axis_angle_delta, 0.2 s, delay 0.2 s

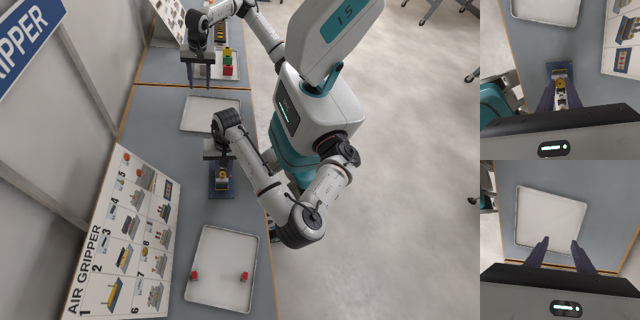R 419 -266 1029, 0 0 -100, 99 -17 0, 58. L 397 150 986, 0 0 -100, 99 -12 0, 24. Base. Camera 499 542 1676, -21 -52 -83, -97 22 10

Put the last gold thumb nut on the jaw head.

left position: 0.0 0.0 -0.8; rotation: 0.01 0.04 -1.00 1.5; gripper: 0.0
base: 0.0 0.0 0.0
